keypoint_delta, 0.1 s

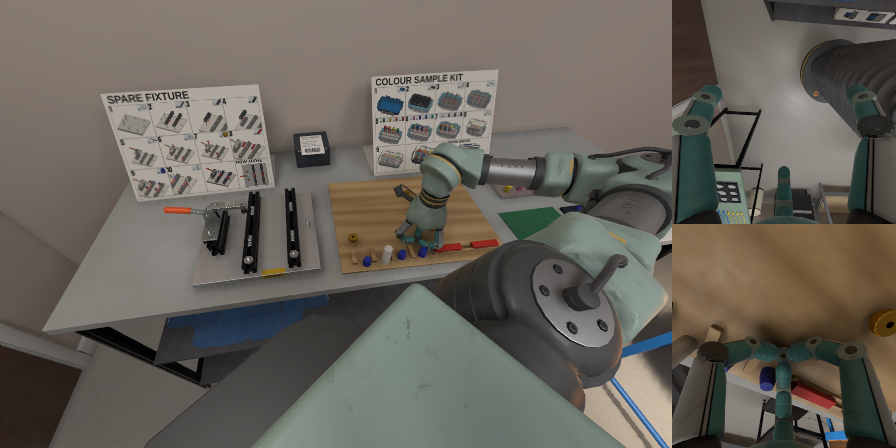R 214 538 410, 0 100 0, 98 0 18, 15, tips 0 -16 132, 13 7 132, -14 7 132. L -437 228 -94, 0 100 0, 73 0 68, 142, tips 0 82 147, 71 -41 147, -71 -41 147. Base. Head -43 49. Camera 552, 0 75 66, 100 0 0

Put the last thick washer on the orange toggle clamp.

R501489499514499503485500498t500503498i496498497m505497497 L500500500500500500500500500 B500500500
